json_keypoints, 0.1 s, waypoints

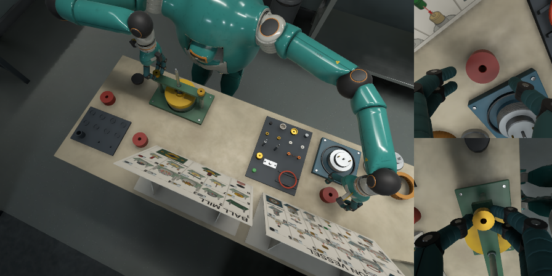R 333 -121 152, 1 0 -100, -99 14 -1, 19, tips 0 -19 145, 12 18 147, -12 15 146. L 480 660 66, 0 0 -100, -59 -81 0, 73, tips 0 45 145, 12 -45 146, -12 -45 146. Base. Camera 756 271 917, -31 -13 -94, -39 92 0
{"right": {"points": [331.9, -120.4, 272.1, 351.6, -123.3, 152.2, 313.5, -117.8, 152.0], "thumb": [0.0, -19.3, 145.0], "index": [11.5, 17.5, 146.9], "middle": [-11.5, 15.1, 146.0]}, "left": {"points": [479.8, 659.8, 185.7, 452.1, 622.2, 65.8, 507.0, 697.3, 65.7], "thumb": [0.0, 45.4, 145.1], "index": [11.5, -44.8, 146.3], "middle": [-11.5, -44.7, 146.3]}, "base": [0.0, 0.0, 0.000]}

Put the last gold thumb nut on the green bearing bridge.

{"right": {"points": [332.5, -119.6, 270.1, 345.4, -121.4, 150.2, 320.9, -117.9, 150.1], "thumb": [0.0, 4.3, 134.3], "index": [11.5, -3.4, 138.0], "middle": [-11.5, -1.4, 139.2]}, "left": {"points": [479.7, 660.0, 186.0, 452.1, 622.4, 66.1, 506.9, 697.5, 66.0], "thumb": [0.0, 45.2, 145.2], "index": [11.5, -45.1, 146.3], "middle": [-11.5, -45.0, 146.3]}, "base": [-0.1, -0.2, 0.000]}
